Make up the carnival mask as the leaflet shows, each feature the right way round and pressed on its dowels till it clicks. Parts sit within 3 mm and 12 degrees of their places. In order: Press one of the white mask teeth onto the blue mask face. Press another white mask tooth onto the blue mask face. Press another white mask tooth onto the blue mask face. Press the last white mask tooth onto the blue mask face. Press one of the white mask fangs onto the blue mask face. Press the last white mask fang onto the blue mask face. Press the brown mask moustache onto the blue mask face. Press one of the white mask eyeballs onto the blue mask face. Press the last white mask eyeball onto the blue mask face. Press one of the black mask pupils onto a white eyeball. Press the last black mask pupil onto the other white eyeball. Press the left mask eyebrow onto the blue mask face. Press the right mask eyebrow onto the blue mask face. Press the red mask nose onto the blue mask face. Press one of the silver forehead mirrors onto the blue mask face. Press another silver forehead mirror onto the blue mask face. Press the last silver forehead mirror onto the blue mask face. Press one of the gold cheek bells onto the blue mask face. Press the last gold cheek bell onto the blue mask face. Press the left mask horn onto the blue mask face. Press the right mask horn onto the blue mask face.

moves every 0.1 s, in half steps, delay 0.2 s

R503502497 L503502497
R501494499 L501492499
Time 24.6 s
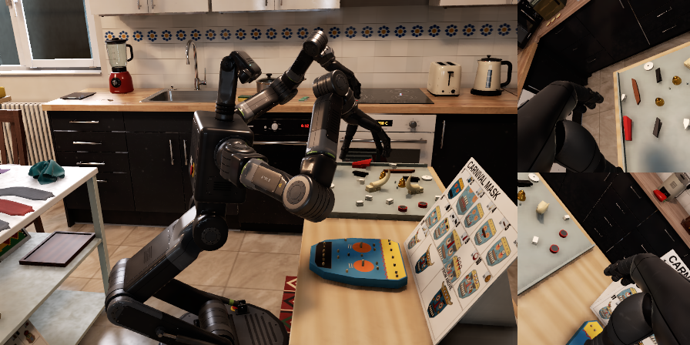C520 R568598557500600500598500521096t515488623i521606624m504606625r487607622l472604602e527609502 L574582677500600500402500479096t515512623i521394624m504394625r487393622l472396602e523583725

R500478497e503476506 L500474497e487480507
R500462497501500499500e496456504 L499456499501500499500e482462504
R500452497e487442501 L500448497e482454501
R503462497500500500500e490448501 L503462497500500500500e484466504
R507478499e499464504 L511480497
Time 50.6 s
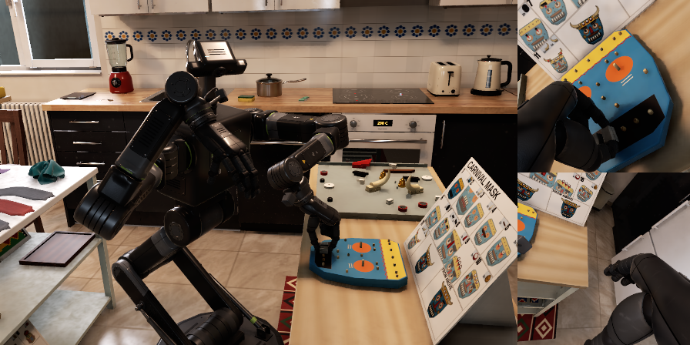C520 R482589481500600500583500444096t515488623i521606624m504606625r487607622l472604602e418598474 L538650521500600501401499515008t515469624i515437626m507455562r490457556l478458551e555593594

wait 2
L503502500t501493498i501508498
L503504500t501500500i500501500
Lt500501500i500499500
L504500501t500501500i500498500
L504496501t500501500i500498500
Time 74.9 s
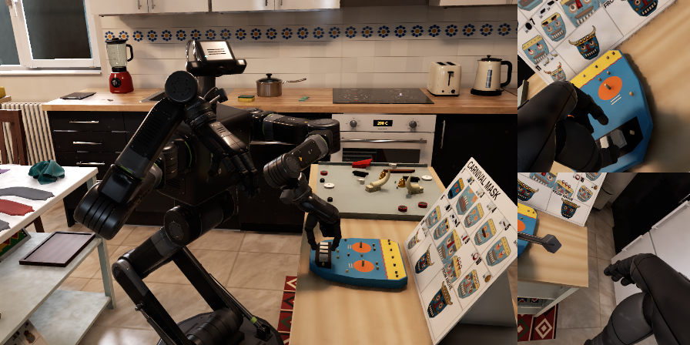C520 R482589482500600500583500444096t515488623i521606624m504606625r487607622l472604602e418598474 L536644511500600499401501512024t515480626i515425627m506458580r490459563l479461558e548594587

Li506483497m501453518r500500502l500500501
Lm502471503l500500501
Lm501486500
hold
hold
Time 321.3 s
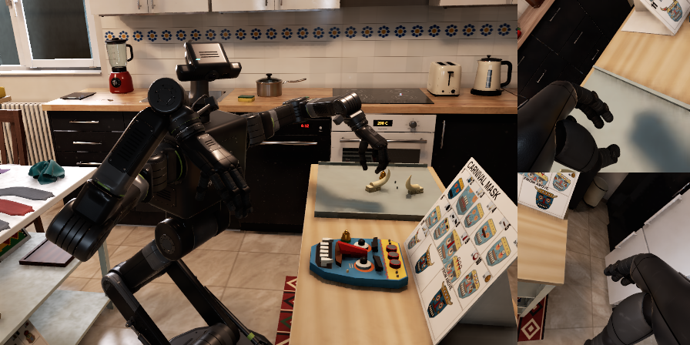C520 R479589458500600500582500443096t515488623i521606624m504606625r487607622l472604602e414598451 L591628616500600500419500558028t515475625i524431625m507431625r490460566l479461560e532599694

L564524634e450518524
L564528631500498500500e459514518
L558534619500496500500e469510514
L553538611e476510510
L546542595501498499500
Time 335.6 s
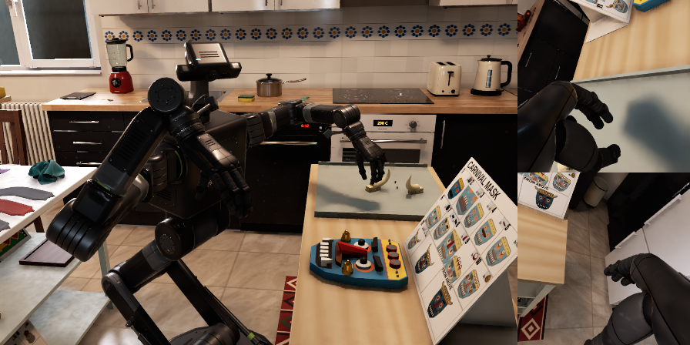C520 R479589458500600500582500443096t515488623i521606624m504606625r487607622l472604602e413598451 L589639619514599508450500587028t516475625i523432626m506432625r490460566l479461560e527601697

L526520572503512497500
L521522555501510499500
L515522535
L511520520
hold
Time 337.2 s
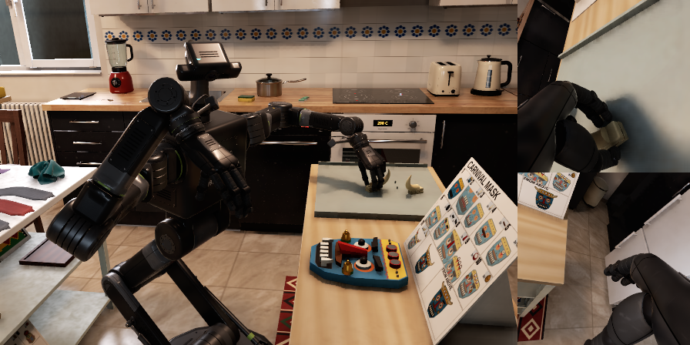C520 R479589458500600500582500443096t515488623i521606624m504606625r487607622l472604602e413598451 L595654636517598508459500591034t515478625i523429626m506429626r490460566l479461560e519603700

L503504500t500496500i500503500m500503500
Lt500494500i500506500m500505500
Lt500494500m500505500
L506504500t500494500i500506500m500506500
Lt500499500i500501500m500506500
Lt500495499i500503499m500502499
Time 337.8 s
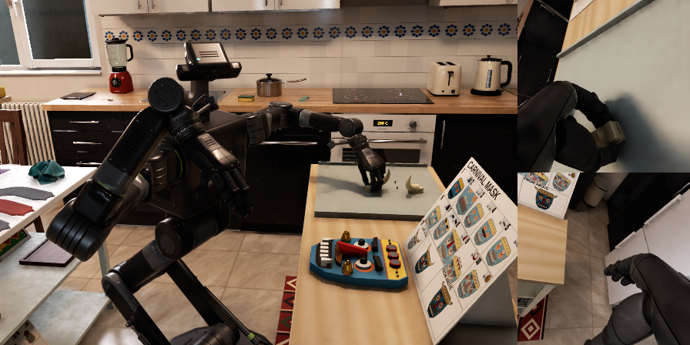C520 R479589458500600500582500443096t515488623i521606624m504606625r487607622l472604602e413598451 L595655636517598508459500591024t515473625i524434626m506434626r490460566l479461560e519603700

L504498501500500500500t501487496i499505498m500504497r500499498l500499498
L503492503t502480493i499509497m500507496r500500497l501500497
L501472501t502480493r500500497l501500497e483510506
L503458500t502481494i499510497m500509496r500500497l501500497
L503466500t502482495r500500497
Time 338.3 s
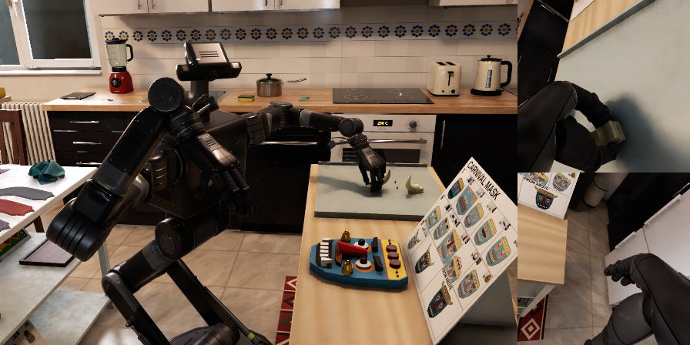C520 R479589458500600500582500443096t515488623i521606624m504606625r487607622l472604602e413598451 L595653636517598508459500591021t515471624i524435625m506435625r490460564l479461558e519603700

L504486501r500500497l500500498
Lm499509497r500500497l500500498
L504502501500500500500
Lr500499497l500499498
L503500489500498500500
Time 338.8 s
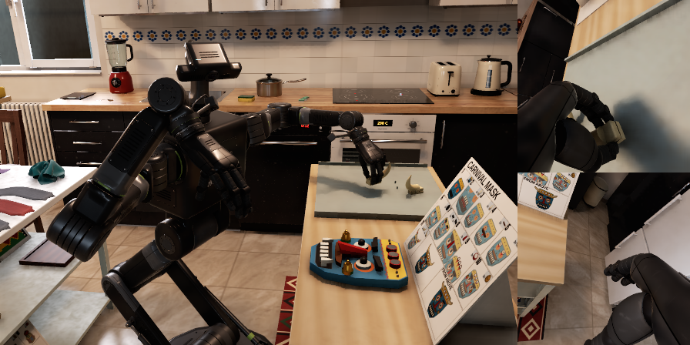C520 R479589458500600500582500443096t515488623i521606624m504606625r487607622l472604602e414598451 L595648636518598508459500591021t515471624i524435625m506435625r491460559l479461554e519604700

L500494469500492500500
L498488441500484500500r499499499l500499499
L495486415500476500500
L492486392500470500500
L490488375500466500500r500499499l500499499
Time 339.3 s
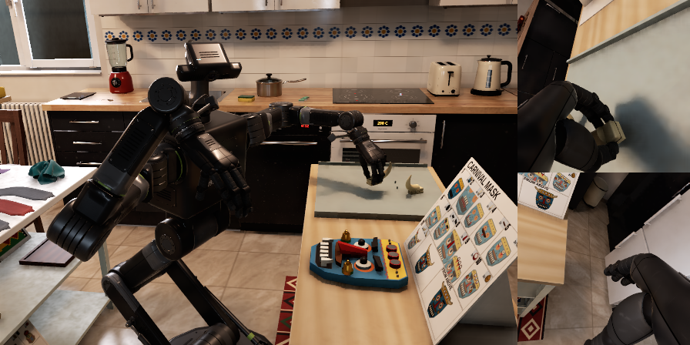C520 R479589458500600500582500443096t515488623i521606624m504606625r487607622l472604602e414598451 L594646627517598510450500587021t515471624i524435625m506435625r490459557l478459552e524602699

L490490367500464500500
L490492364500462500500
L490494364497460500500e617466399
L491496366497460500500
L490496364499462499500
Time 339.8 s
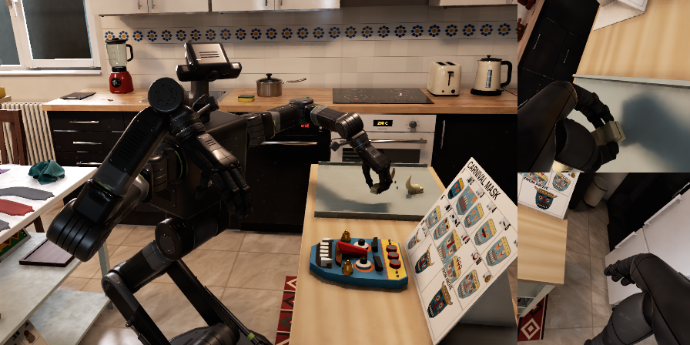C520 R479589458500600500582500443096t515488623i521606624m504606625r487607622l472604602e414598451 L591643599514598515430499571021t515471624i524435625m506435625r490458556l478458551e548596682

L488500366500462500500
L488502366500462500500
L490504367500462500500e561474325
L491508371500464500500e543478329
L491508383500466500500e523484338
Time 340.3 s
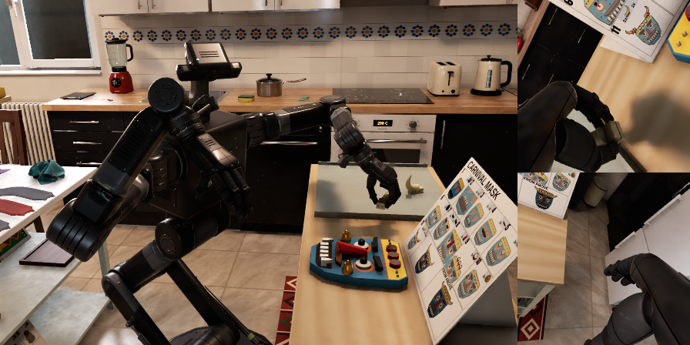C520 R479589458500600500582500443096t515488623i521606624m504606625r487607622l472604602e413598451 L588642567509598518411500546021t515471624i524435625m506435625r490458556l478458551e569590646

L492510392500470500500e508492352
L492512404500474500500
L494516422500478500500
L496516439499482499500
L499514453499488499500
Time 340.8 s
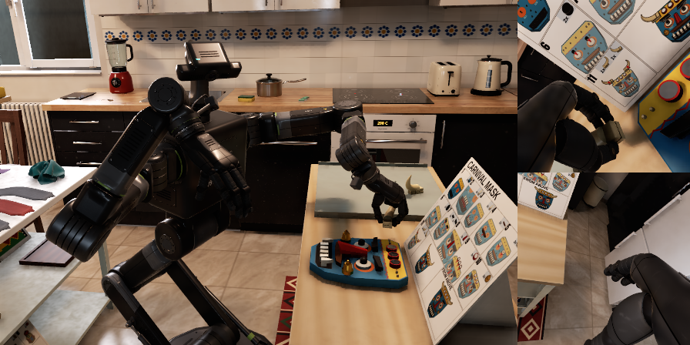C520 R479589458500600500582500443096t515488623i521606624m504606625r487607622l472604602e413598451 L585644541504598520402500522021t515471624i524435625m506435625r490458556l478458551e571589614

L500512469500492500500
L502508482499496501500
hold
hold
hold
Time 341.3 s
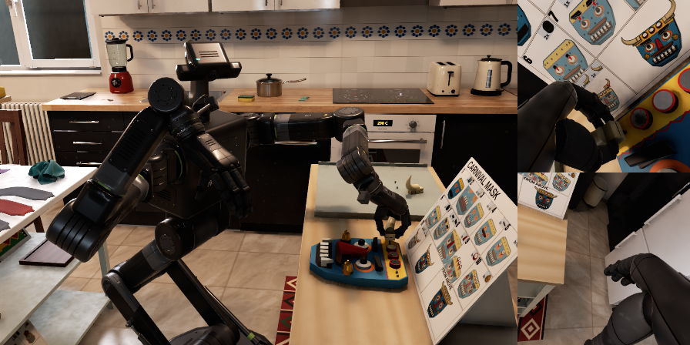C520 R479589458500600500582500443096t515488623i521606624m504606625r487607622l472604602e413598451 L584647532502598520401500513021t515471624i524435625m506435625r490458556l478458551e570591605

L504508501
L506512500500502500500
L506516500
L506514500500502500500
L504512501
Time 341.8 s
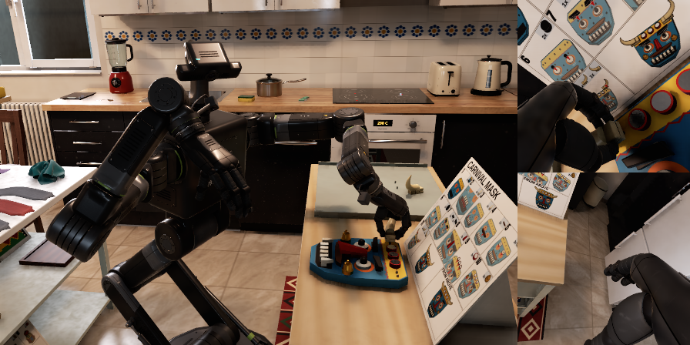C520 R479589458500600500582500443096t515488623i521606624m504606625r487607622l472604602e413598451 L584648532503598519401500514021t515471624i524435625m506435625r490458556l478458551e570592606

L503510500
hold
L503508500
hold
hold
